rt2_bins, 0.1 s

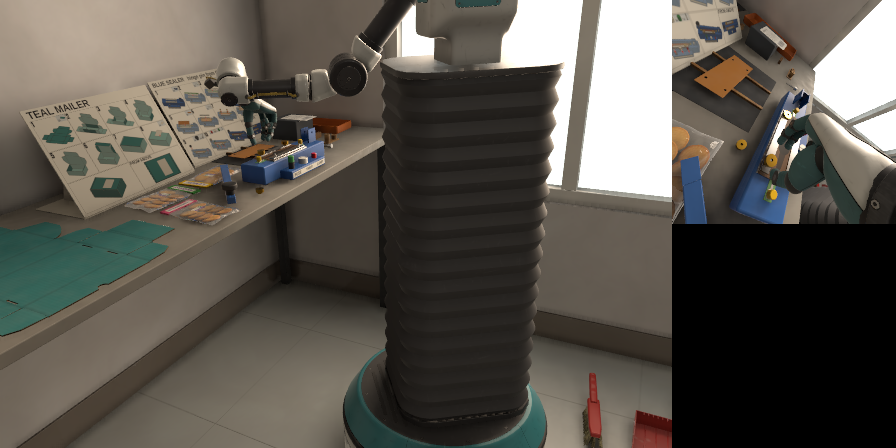R 452 -387 896, 0 0 -100, -63 -77 0, 38, tips 14 20 124, 24 73 125, 6 73 125, -10 41 66, -21 39 59. Base. Camera 397 1229 1277, -9 -92 -38, -99 12 -5

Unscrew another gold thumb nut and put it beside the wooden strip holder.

0 128 128 120 128 128 128 154 128 128 128 128 128 128 128 128 128 128 128 128 128 128 128 128 128 128
